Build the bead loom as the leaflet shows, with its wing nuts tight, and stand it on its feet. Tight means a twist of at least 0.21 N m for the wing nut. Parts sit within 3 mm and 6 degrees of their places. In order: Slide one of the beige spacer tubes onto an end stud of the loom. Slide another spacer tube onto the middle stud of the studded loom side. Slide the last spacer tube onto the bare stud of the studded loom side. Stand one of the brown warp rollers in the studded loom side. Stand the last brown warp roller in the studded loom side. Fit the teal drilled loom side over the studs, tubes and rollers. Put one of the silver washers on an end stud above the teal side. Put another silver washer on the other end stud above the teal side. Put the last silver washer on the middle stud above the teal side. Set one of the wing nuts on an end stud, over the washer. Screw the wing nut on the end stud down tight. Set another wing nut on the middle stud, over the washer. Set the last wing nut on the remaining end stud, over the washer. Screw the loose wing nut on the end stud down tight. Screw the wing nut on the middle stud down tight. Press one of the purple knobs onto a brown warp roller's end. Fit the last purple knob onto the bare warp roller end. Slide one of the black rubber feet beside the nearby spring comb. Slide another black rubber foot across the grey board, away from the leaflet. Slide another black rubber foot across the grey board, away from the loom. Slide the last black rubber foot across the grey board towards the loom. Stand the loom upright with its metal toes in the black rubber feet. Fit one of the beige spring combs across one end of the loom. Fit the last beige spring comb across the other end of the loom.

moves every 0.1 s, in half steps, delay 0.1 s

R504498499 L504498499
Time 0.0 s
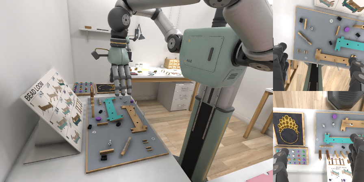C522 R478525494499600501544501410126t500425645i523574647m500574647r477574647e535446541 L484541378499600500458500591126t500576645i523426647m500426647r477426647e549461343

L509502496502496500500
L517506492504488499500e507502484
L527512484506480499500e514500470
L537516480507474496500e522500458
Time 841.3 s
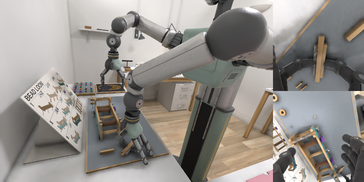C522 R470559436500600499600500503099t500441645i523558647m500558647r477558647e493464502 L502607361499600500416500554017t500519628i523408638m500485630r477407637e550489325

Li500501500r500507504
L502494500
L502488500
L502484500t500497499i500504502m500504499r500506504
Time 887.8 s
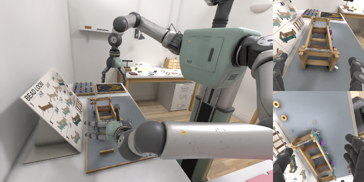C522 R471556444499600499600501503118t500432645i523568647m500568647r477568647e496465513 L483580366465537586593501537126t500576645i523398629m500426646r477398629e585537305

R511478567 L529462473
R511478567e532494552 L531458475e527478476
R511478567e537486547 L531456475
R510478565e533498548 L529454473
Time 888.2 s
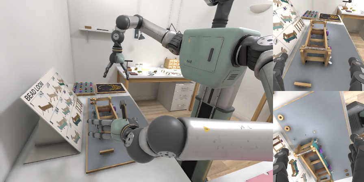C522 R473552459499600499600501504126t500424645i523574647m500574647r477574647e504465526 L489571360465537586593501537126t500576645i523398629m500426646r477398629e592533300

R510478565e529512549 L527456476
R510480563e532510544 L526458478
R509482559e534496535 L530458479
R508480556e537486529 L532456479
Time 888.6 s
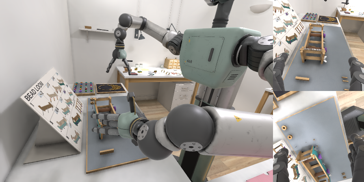C522 R475548473500600499600501503126t500424645i523574647m500574647r477574647e512467537 L494562355465537586593501537126t500576645i523398629m500426646r477398629e598529296

R507480543e529482520 L530460479
R506486527e519486510 L524468480
R503494514e506488501 L513480487
R501498504 L505494497
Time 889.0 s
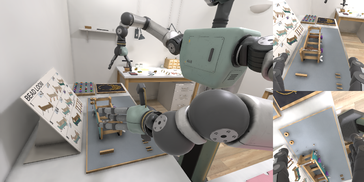C522 R476545481499600499600501503126t500424645i523574647m500574647r477574647e517465541 L500555351465537586593502537126t500576645i523398629m500426646r477398629e602526294

hold
hold
hold
hold
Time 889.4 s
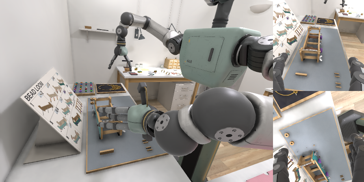C522 R475545481500600499600500503126t500424645i523574647m500574647r477574647e517464541 L500555350465537586593501537126t500576645i523398629m500426646r477398629e603526294

hold
hold
hold
L502498502
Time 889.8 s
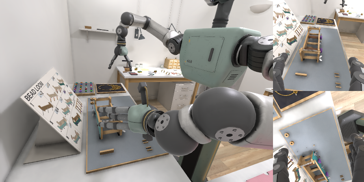C522 R476545481500600499600500503126t500424645i523574647m500574647r477574647e517464541 L500554350465537586593501537126t500576645i523398629m500426646r477398629e603526294

hold
hold
hold
hold
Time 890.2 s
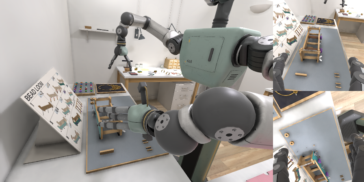C522 R476545481500600499600500503126t500424645i523574647m500574647r477574647e517464541 L500554350465537586593501537126t500576645i523398629m500426646r477398629e603526294

done
